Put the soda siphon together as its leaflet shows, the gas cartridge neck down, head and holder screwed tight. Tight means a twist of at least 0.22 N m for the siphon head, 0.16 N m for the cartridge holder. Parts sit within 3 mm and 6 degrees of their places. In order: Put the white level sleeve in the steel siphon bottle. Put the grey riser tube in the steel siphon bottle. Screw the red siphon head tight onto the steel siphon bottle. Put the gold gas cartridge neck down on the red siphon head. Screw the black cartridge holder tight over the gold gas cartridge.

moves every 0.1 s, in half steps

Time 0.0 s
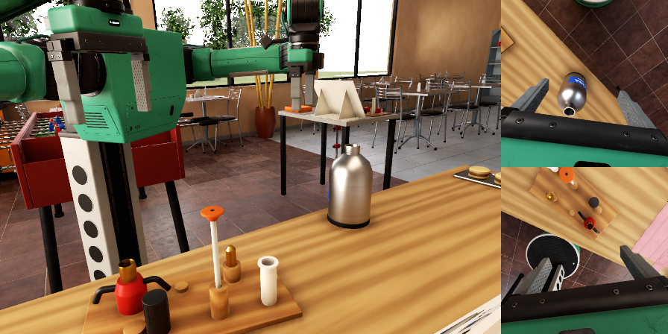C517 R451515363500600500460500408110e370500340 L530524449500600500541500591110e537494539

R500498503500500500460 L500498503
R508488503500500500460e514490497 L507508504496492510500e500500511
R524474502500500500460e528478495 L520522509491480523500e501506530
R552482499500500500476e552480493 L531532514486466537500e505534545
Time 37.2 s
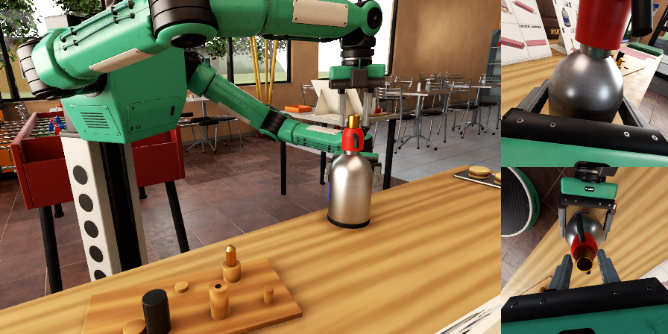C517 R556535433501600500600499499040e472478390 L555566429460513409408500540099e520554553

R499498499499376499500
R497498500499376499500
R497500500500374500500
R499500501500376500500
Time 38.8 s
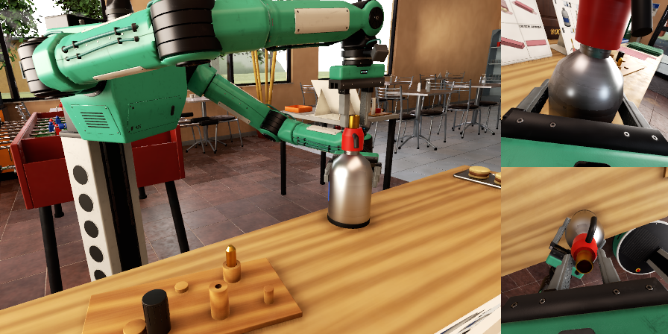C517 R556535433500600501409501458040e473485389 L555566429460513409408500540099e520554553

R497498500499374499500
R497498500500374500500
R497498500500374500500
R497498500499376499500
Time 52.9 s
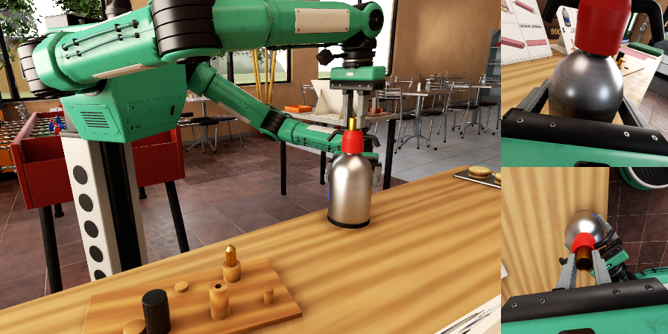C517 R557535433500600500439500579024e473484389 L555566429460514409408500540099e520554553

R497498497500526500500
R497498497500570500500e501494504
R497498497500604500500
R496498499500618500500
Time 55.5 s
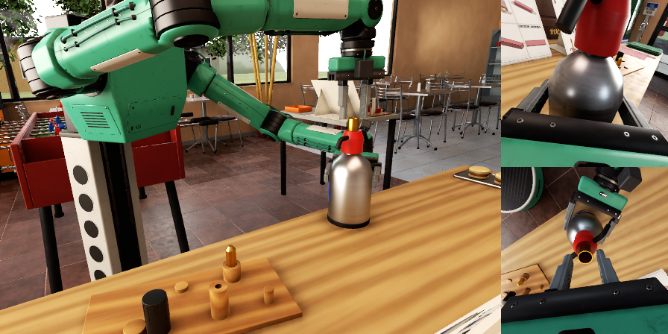C517 R556529433500600499598500517038e472477390 L555566429460513410409500541099e520554553

R454448464500494500500
R434482444500492500500
R423516436500492500500
R419538431501490501500
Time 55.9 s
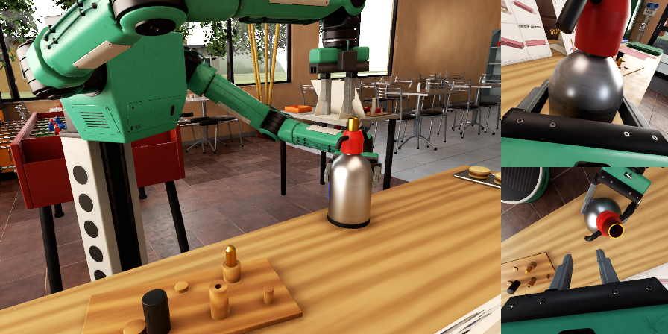C517 R542527421501600499597500523038e462473377 L555566429460513409409500541099e520554553

R419542431501488501500
R420542433501488501500
R420540433500488500500
R419540431500488500500
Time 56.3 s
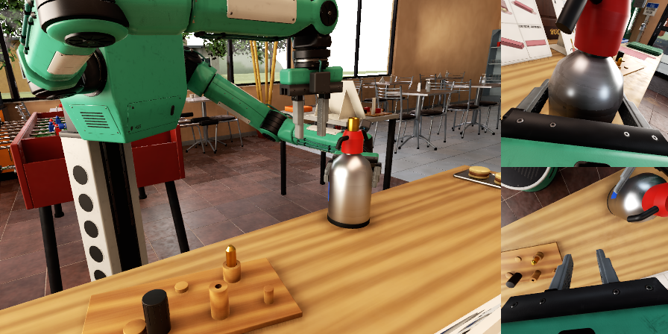C517 R525536407501600500595499531038e446478361 L555566429460513409409500541099e520554553

R419542434501488501500
R417542433501488501500
R421540434500488500500e421520454
R420540433499488501500e417516458
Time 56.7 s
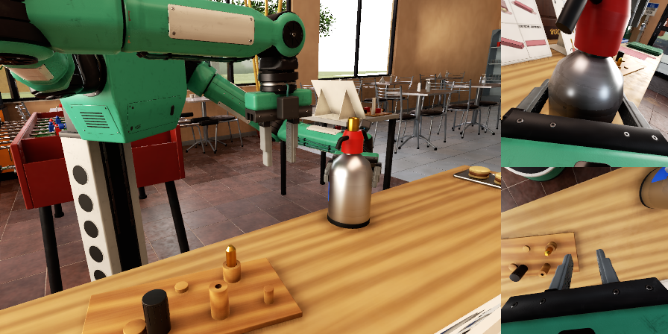C517 R509545393501600500592499540038e429483349 L555566429460513409409500541099e520554553

R420542433499488501500
R421546437500488500500
R427554440500490500500
R437564447500492500500
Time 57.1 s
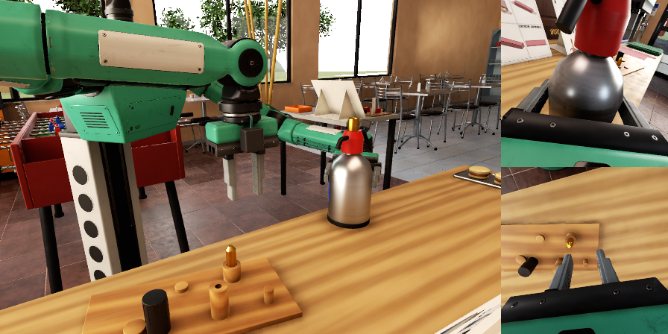C517 R495554381501600500589499546038e410488342 L555566429460513409409500541099e520554553

R448572459499492501500
R468564476
R486550491
R496526499500498500500
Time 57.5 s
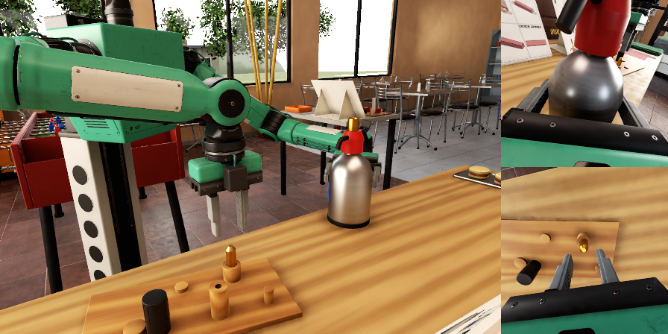C517 R487569375500600500587500549038e402494340 L555566429460513409409500540099e520554553

hold
R499498501
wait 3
R501498504
hold
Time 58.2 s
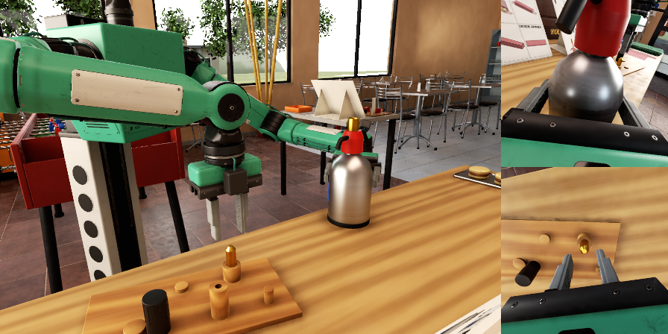C517 R487569375500600500587500550038e402495340 L555566429460514409409500540099e520554553

R501496504
hold
hold
hold
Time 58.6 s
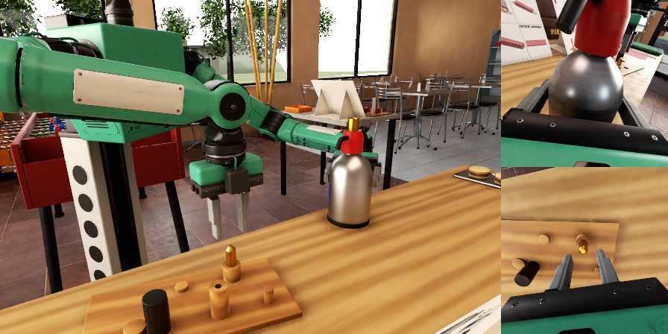C517 R488569375500600500587500550038e403495340 L555566429460514409408500540099e520554553

R499516501
R497532500e510508502
R497544500e510512502
R497542500e513512502
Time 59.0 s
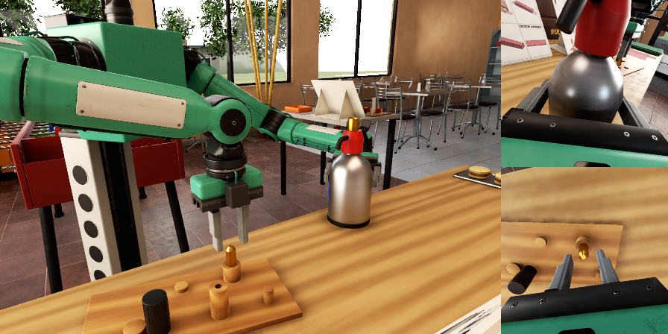C517 R487576375500600500587500550038e403496340 L555566429460514409408500540099e520554553

R497540500
R497528500
R497514500
R499504501
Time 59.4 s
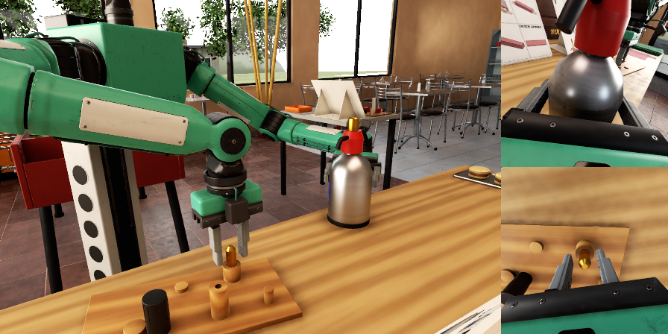C517 R487581375500600500587500550038e404498340 L555566429460514409408500540099e520554553

hold
hold
R499498501500500500474
hold
hold
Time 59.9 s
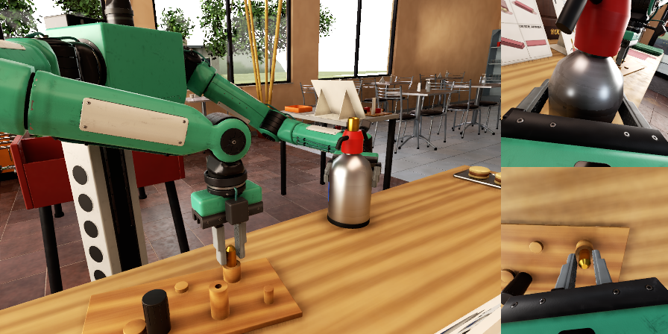C517 R487581375500600500587500550017e404498340 L555566429460514409408500540099e520554553

hold
hold
R499498501497500500494
hold
R500498503500500500500
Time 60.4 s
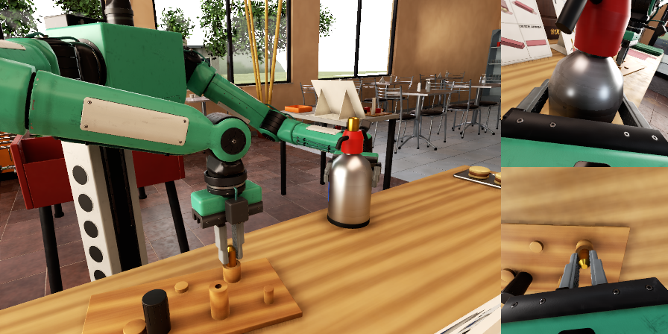C517 R487581375500600499587500550017e405498340 L555566429460513409408500540099e520554553

hold
hold
R499472501
R500442503
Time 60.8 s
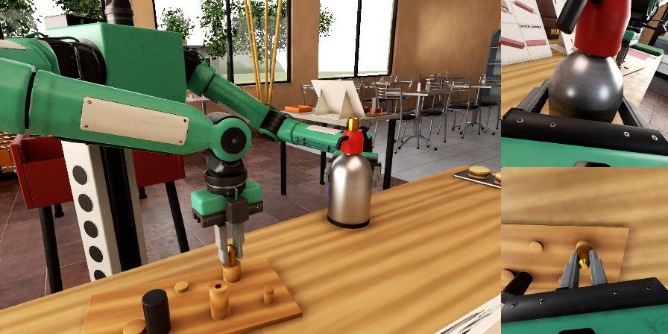C517 R487580375500600500587500550017e404498340 L555566429460514409408500540099e520554553

R504416507500496500500
R510404513500490500500
R525400526500486500500e527460507
R541408539500482500500
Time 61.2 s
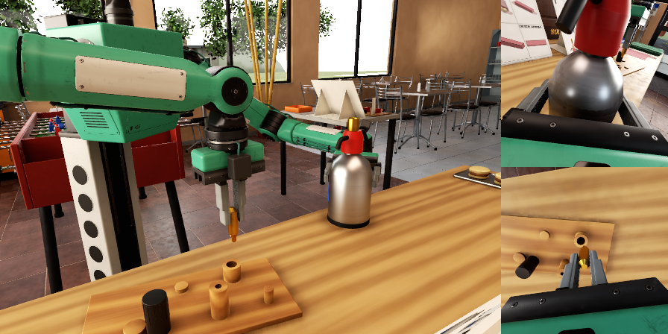C517 R490561377501600500583499555017e404491341 L555566429460514409408500540099e520554553

R556420549499478501500
R563428556500474500500
R567436563500474500500
R570442563500474500500
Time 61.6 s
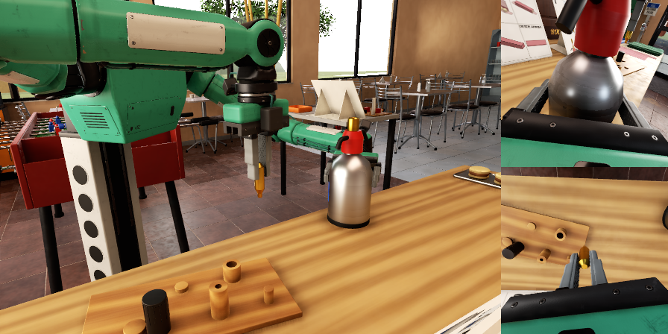C517 R503546388500600500573500569017e419485345 L555566429460513409408500540099e520554553

R570448563500472500500
R572450564501472499500e584474546
R572450564500470497500e580470550
R573448566500470497500
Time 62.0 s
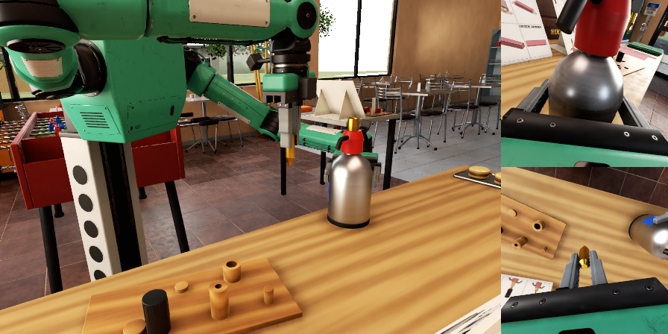C517 R516537399500600500560500580017e437479354 L555566429460513409408500540099e520554553

R572448564500472500500
R572448564500472500500
R572448564500472500500
R572448564500474497500
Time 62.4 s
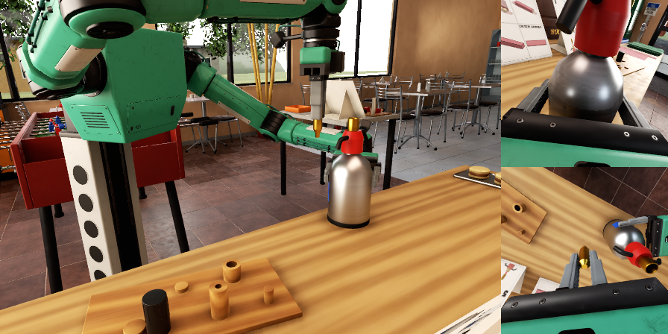C517 R533525414499600500539500592017e452475367 L555566429460513409408500540099e520554553

R573448566500476497500
R570450563499478499500
R569454561500480500500
R563462556501482499500
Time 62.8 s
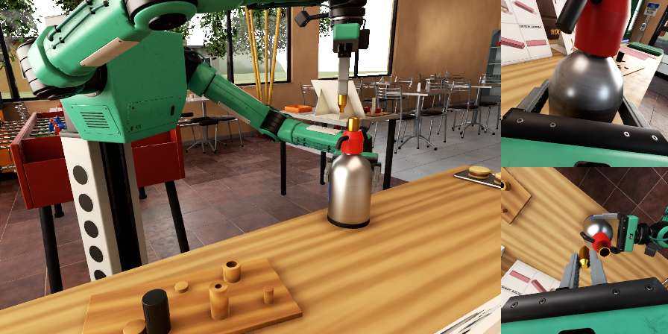C517 R549515427499600500523500597017e466471384 L555566429460513409408500540099e520554553

R548484543500488497500
R528508526
R510514510
R501506501500500500500
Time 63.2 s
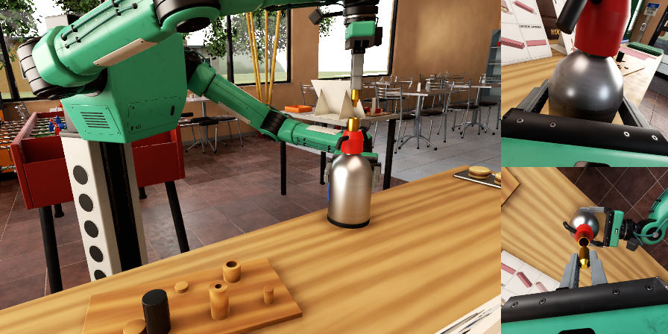C517 R557515433500600500518500598017e472471393 L555566429460513409408500540099e520554553

hold
hold
hold
hold
R494498497
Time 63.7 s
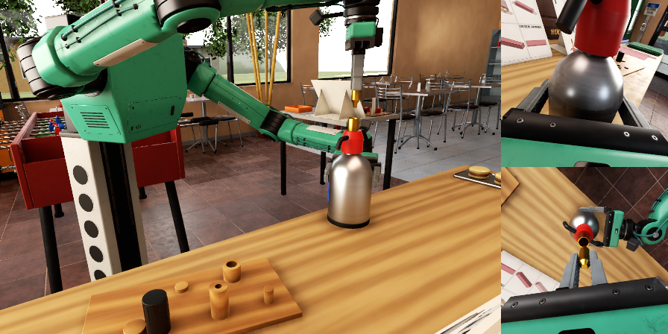C517 R557515433500600500518500598017e472471394 L555566429460513409408500540099e520554553

hold
hold
R497498500
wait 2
R497514500
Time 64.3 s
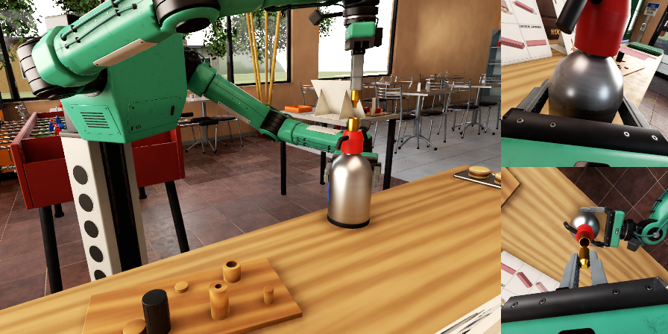C517 R556515433500600500518500598017e472471393 L555566429460513409408500540099e520554553

R497530500
R497540500
R497542500
R497540500
